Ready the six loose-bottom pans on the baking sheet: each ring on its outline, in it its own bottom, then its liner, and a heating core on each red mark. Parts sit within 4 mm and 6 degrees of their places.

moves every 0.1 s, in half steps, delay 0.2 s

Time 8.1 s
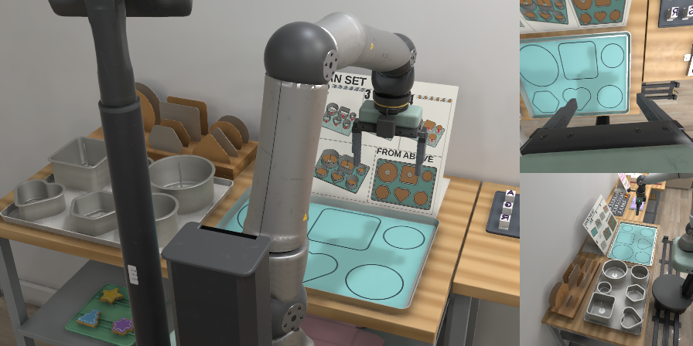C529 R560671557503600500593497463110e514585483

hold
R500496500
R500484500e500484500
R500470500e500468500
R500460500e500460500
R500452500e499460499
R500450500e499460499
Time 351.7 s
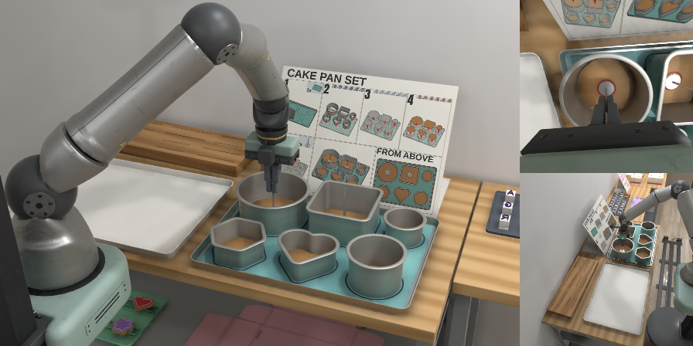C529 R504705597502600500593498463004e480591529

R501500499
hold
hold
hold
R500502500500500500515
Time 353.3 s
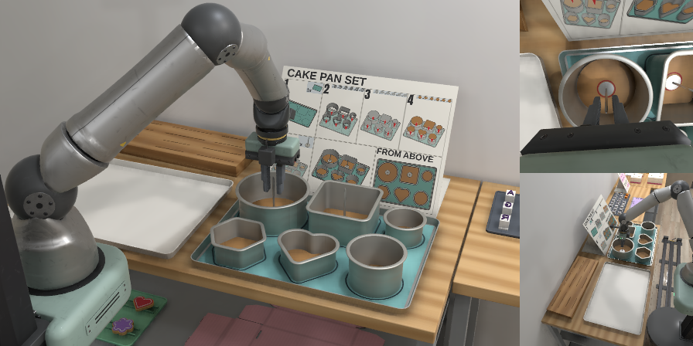C529 R504704597503600500593498463021e480590528

R500460500500500500505
R499456499
R500452497500500500508
R503444494
R507442484499500501515e484478473
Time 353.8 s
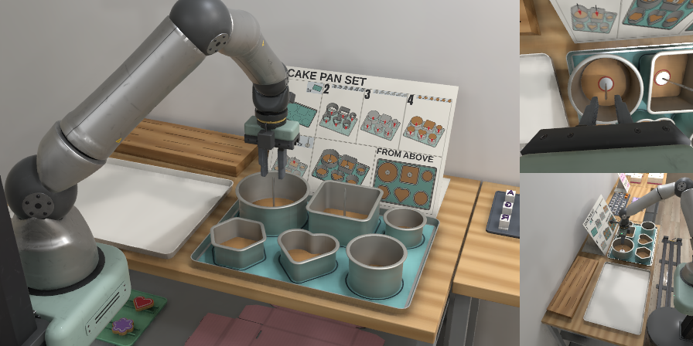C529 R505692596503600500593497463038e476584525

R514442472
R521442459500500500516
R527438448
R529436439500500500517
R529436436e473476451
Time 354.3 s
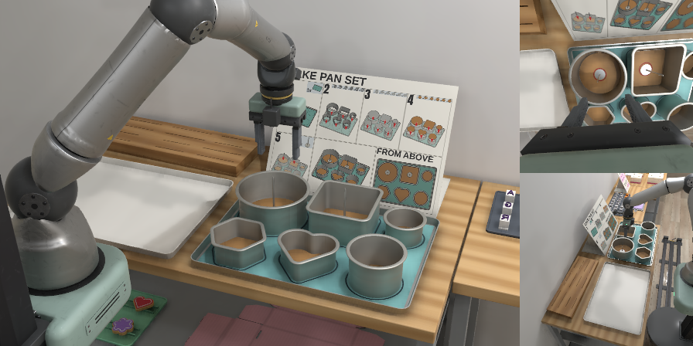C529 R510674585503600500593497463083e469576516

R524438439499500501513
R518442448
R514450460500500500508
R511462469
R507476476500500500504
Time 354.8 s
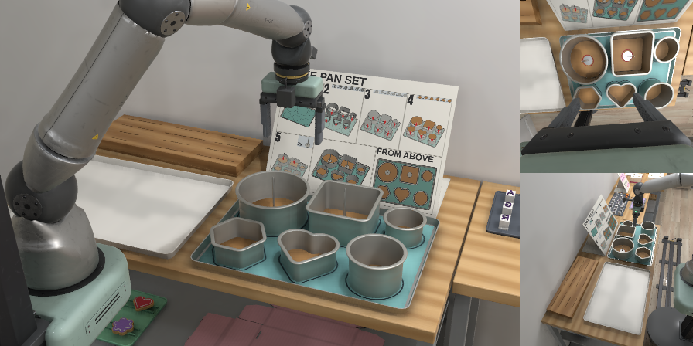C529 R516658571503600500593497463107e461570505

R506484486
R504492493
R503498497
hold
hold
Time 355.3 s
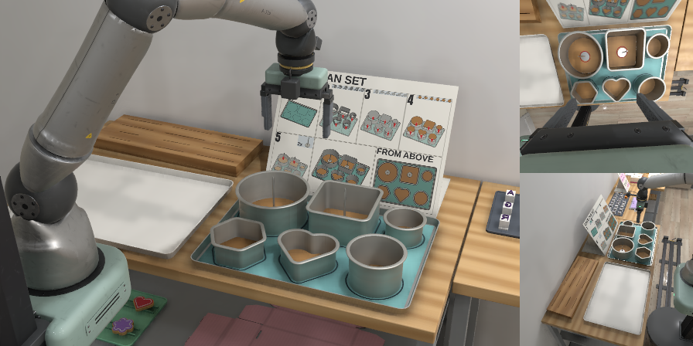C529 R517655568503600500593497463110e459568503

hold
hold
hold
hold
hold
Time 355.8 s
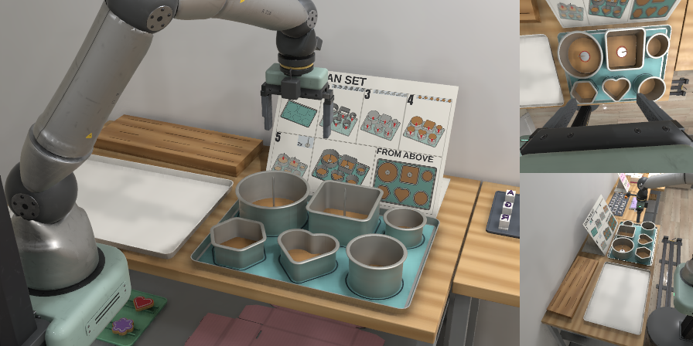C529 R517655568503600500593497463110e459568503

hold
hold
hold
hold
hold
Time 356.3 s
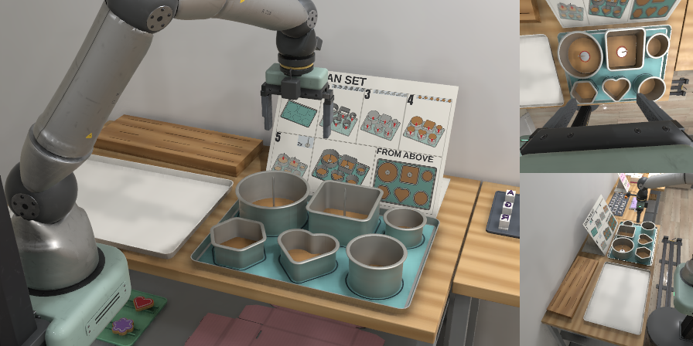C529 R517655568503600500593497463110e459568503

done
